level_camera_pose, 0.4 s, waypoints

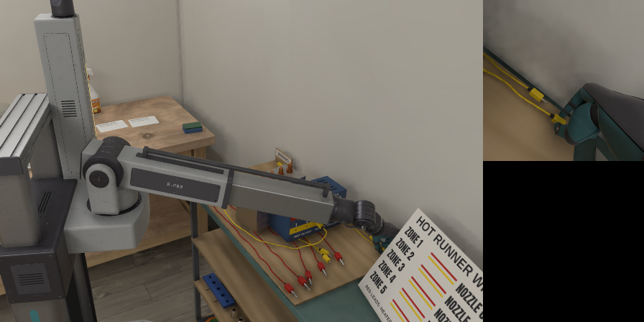R 481 1008 1245, 9 99 5, 87 -11 47, 0, tips 15 36 123, 16 61 122, 6 36 87, -8 32 78, -18 32 71. Base. Camera 1884, 1 48 88, 100 -1 0
R620752561509599505587489547000t500500500i500500500m500500500r500500500l500500500 B500500500

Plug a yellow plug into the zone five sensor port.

R620752561510599505587489547000t507540474i508460479m500499496r500499496l502500497
